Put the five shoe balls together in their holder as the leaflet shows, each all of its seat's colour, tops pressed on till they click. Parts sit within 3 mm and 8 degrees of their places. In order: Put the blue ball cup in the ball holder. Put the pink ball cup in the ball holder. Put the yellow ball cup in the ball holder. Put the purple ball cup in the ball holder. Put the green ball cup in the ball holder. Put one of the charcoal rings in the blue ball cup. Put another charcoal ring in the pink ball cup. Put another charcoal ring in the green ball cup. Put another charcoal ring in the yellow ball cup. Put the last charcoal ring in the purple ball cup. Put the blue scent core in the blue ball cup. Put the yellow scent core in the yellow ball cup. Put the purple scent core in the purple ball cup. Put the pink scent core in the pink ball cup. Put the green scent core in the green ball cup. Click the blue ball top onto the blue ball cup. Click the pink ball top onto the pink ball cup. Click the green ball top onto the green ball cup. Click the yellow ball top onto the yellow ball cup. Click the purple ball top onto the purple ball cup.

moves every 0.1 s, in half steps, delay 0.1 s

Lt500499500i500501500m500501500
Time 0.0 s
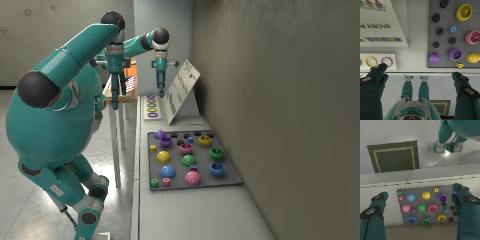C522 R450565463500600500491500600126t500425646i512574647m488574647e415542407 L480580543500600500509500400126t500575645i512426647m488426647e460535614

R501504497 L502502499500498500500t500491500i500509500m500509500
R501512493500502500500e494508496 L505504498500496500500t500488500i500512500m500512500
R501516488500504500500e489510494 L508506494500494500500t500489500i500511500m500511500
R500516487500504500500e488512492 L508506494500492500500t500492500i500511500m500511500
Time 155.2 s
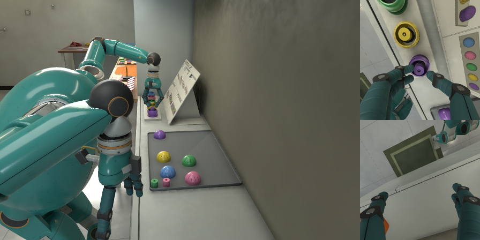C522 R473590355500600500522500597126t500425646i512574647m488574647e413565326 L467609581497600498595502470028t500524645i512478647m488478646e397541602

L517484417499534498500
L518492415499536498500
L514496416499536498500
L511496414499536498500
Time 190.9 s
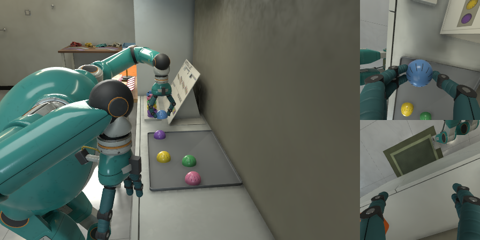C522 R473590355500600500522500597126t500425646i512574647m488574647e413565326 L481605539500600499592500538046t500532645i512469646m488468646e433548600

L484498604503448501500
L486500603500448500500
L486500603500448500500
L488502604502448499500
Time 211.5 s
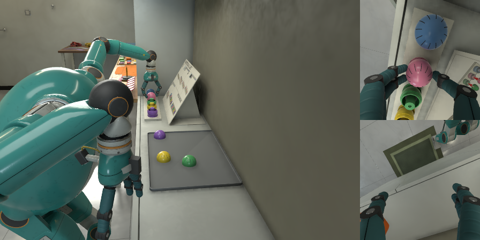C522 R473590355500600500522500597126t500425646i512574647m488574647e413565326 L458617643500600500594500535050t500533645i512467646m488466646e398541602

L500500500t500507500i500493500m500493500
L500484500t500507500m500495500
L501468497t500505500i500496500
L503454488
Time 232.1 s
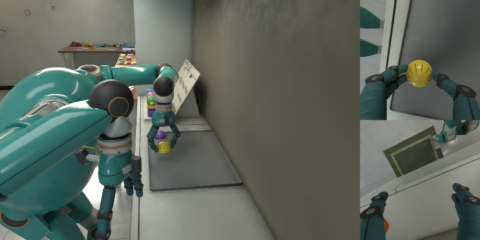C522 R473590355500600500522500597126t500425646i512574647m488574647e413565326 L487613476500600500594500535046t500531645i512469647m488468647e483561550

L490452570
L486470590
L483488598e450490593
L479498604e438494599
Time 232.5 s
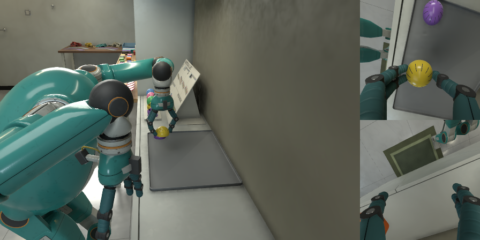C522 R473590355500600500522500597126t500425646i512574647m488574647e413565326 L484605494500600500594500535046t500531645i512469647m488468647e475557568

L477500607e426496598
L475498608e414492595
L473498609e403488586
L476496610e393482578
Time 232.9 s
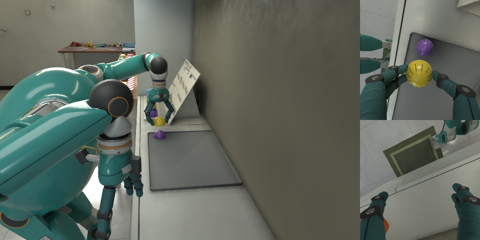C522 R473590355500600500522500597126t500425646i512574647m488574647e413565326 L479605518500600499594500535046t500531645i512469647m488468647e455555589

L477494609
L478496607
L480500606
L482504605
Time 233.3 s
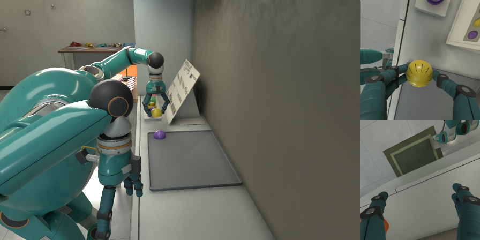C522 R473590355500600500522500597126t500425646i512574647m488574647e413565326 L474605542500600499594500535046t500531645i512469647m488468647e428550602

L481506608
L480504606
L480502601
L482500605
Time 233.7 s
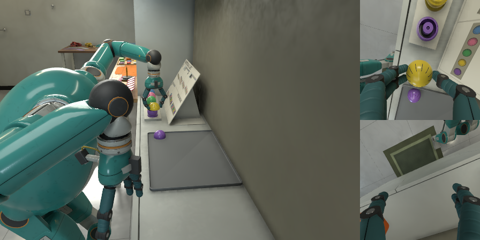C522 R473590355500600500522500597126t500425646i512574647m488574647e413565326 L470606566500600499594500535046t500531645i512469647m488468647e405542603

L483500607
L486502603
L487506592e468490493
L489516571
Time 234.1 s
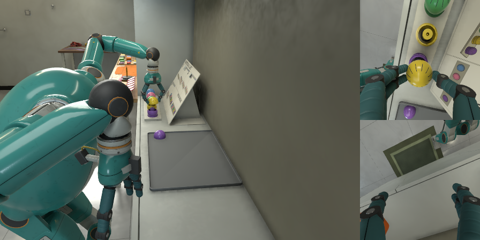C522 R473590355500600500522500597126t500425646i512574647m488574647e413565326 L466606588500600499594500535046t500531645i512469647m488468647e393536600

L491522548
L494516525
hold
hold
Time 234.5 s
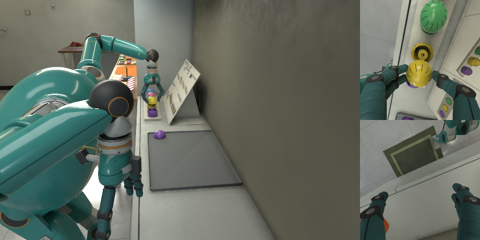C522 R473590355500600500522500597126t500425646i512574647m488574647e413565326 L465609595500600500594500535046t500531645i512469647m488468647e392536600

hold
hold
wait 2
L496502515
L491504533
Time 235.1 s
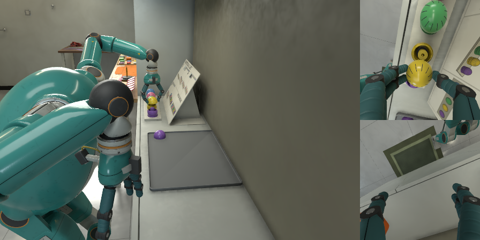C522 R473590355500600500522500597126t500425646i512574647m488574647e413565326 L465609595500600500594500534046t500531645i512469647m488468647e391536599

L491510537
L493518532
L497522521
L499522512
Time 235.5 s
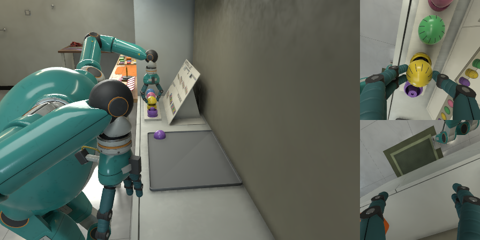C522 R473590355500600500522500597126t500425646i512574647m488574647e413565326 L463612603500600500594500535046t500531645i512469647m488468647e391535599

L500520504
L499516503
L500514500
L502514499
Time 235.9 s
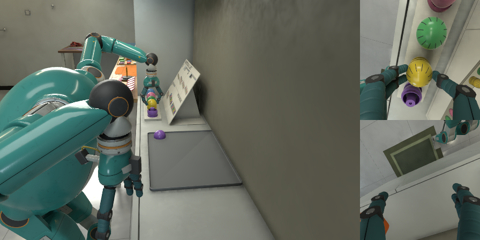C522 R473590355500600500522500597126t500425646i512574647m488574647e413565326 L463616604500600500594500535046t500531645i512469647m488468647e392536599

L502512499
L500510500
L500510500
hold
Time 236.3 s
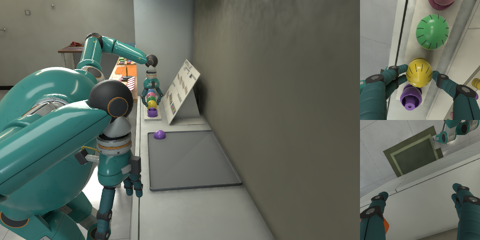C522 R473590355500600500522500597126t500425646i512574647m488574647e413565326 L463618604500600500594500535046t500531645i512469647m488468646e392536600

L500500500
L500492500
L500492500
L500494500
L500496500
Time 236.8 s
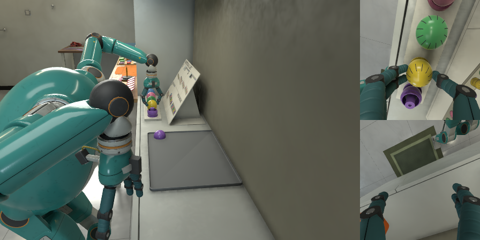C522 R473590355500600500522500597126t500425646i512574647m488574647e413565326 L463616604500600500594500535046t500531645i512469647m488468646e392536599

hold
hold
hold
L500508500t500491498i500507499m500508499
L500514500t500499500i500501500m500501500
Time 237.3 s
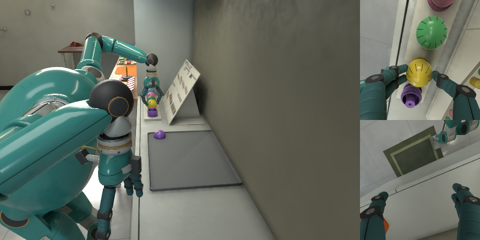C522 R473590355500600500522500597126t500425646i512574647m488574647e413565326 L463616604500600500594500535046t500531645i512469647m488468646e392536599

L500512500t500502500i500498500m500499500
Lt500503500i500497500m500497500
Lt500503500i500496500m500496500
L498500501t500508500i500492500m500492500
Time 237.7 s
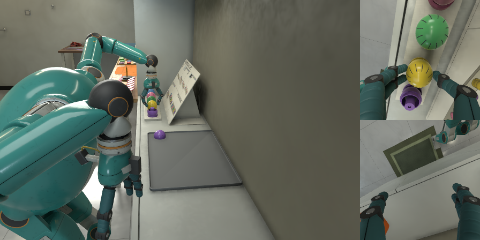C522 R473590355500600500522500597126t500425646i512574647m488574647e413565326 L463618604500600500594500535051t500534646i512467647m488465646e392536600

L498484501i500494500m500494500
L501468497t500505500m500497500
L505452487
L509444472500502500500
